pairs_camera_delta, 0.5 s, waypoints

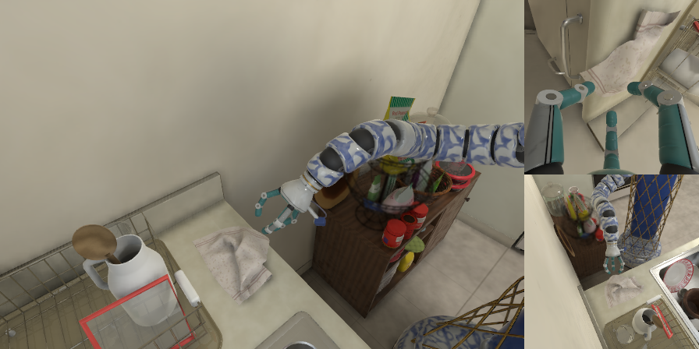R 14 130 785, -67 68 29, -68 -41 -61, 54, tips 0 -36 147, 30 17 146, -30 17 146. Camera 1573, -4 -77 -64

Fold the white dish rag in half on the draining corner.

position x=+14 y=+0 z=+6 rotation rx=-2.1 ry=-3.4 rz=+3.4 grip=+5 thumb thumb_x=+0 thumb_y=-2 thumb_z=+0 index index_x=+3 index_y=+2 index_z=+1 middle middle_x=-3 middle_y=+1 middle_z=+1
